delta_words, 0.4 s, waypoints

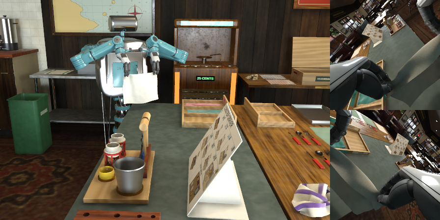R -246 347 1961, 0 100 0, 43 0 -90, 0, tips 16 38 124, 21 52 125, 5 53 125. L -68 346 2035, 0 100 0, -33 0 95, 0, tips 17 -41 122, 21 -56 125, 4 -56 124. Base. Camera 601, 0 28 96, 100 -1 0

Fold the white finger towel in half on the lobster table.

R right 1 near 1 tipaway 0t501514495i500491497m500497499 L right 1 tipaway 0t500490496i499508497m500502499 B500586374
